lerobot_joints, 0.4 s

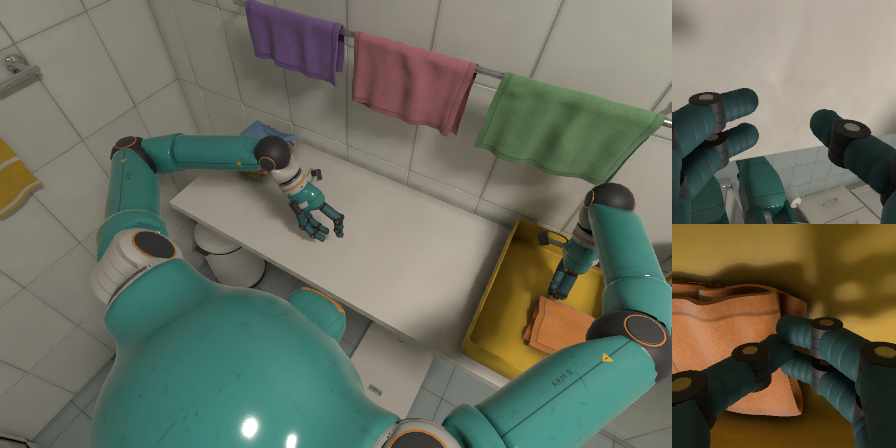R joints 90 51 -79 52 -85 99 -163, 558 -339 912, -26 -10 -96, 96 2 -27, 0, tips 0 -4 143, 12 4 145, -12 4 145. L joints 57 73 -40 129 -89 68 -14, 385 143 952, 11 -48 -87, 18 -85 49, 30, tips 0 24 145, 12 -23 147, -12 -23 147. Torso joints 468. Base. Camera -23 -189 1667, 48 37 -79, 58 -81 -2
{"right_j1.pos": 90.5, "right_j2.pos": 51.3, "right_j3.pos": -78.7, "right_j4.pos": 51.7, "right_j5.pos": -85.1, "right_j6.pos": 99.0, "right_j7.pos": -163.0, "right_grip.pos": 0, "right_thumb_x.pos": 0.0, "right_thumb_y.pos": -3.5, "right_thumb_z.pos": 142.7, "right_index_x.pos": 11.5, "right_index_y.pos": 3.9, "right_index_z.pos": 144.9, "right_middle_x.pos": -11.5, "right_middle_y.pos": 4.4, "right_middle_z.pos": 144.7, "left_j1.pos": 56.6, "left_j2.pos": 73.3, "left_j3.pos": -40.1, "left_j4.pos": 128.8, "left_j5.pos": -89.0, "left_j6.pos": 67.8, "left_j7.pos": -13.5, "left_grip.pos": 24, "left_thumb_x.pos": 0.0, "left_thumb_y.pos": 24.2, "left_thumb_z.pos": 145.5, "left_index_x.pos": 11.5, "left_index_y.pos": -22.9, "left_index_z.pos": 146.8, "left_middle_x.pos": -11.5, "left_middle_y.pos": -22.7, "left_middle_z.pos": 146.8, "t1.pos": 468.0, "forward.pos": 0.0, "left.pos": 0.0, "turn_left.pos": 0.0}

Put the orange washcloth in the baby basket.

{"right_j1.pos": 90.0, "right_j2.pos": 51.1, "right_j3.pos": -78.8, "right_j4.pos": 51.5, "right_j5.pos": -85.3, "right_j6.pos": 98.4, "right_j7.pos": -163.2, "right_grip.pos": 0, "right_thumb_x.pos": 0.0, "right_thumb_y.pos": 0.8, "right_thumb_z.pos": 140.6, "right_index_x.pos": 11.5, "right_index_y.pos": -1.1, "right_index_z.pos": 142.9, "right_middle_x.pos": -11.5, "right_middle_y.pos": -0.8, "right_middle_z.pos": 143.0, "left_j1.pos": 56.6, "left_j2.pos": 73.3, "left_j3.pos": -40.1, "left_j4.pos": 128.8, "left_j5.pos": -89.0, "left_j6.pos": 67.8, "left_j7.pos": -13.6, "left_grip.pos": 24, "left_thumb_x.pos": 0.0, "left_thumb_y.pos": 24.3, "left_thumb_z.pos": 145.5, "left_index_x.pos": 11.5, "left_index_y.pos": -22.6, "left_index_z.pos": 146.7, "left_middle_x.pos": -11.5, "left_middle_y.pos": -22.8, "left_middle_z.pos": 146.8, "t1.pos": 468.0, "forward.pos": 0.0, "left.pos": 0.1, "turn_left.pos": 0.0}
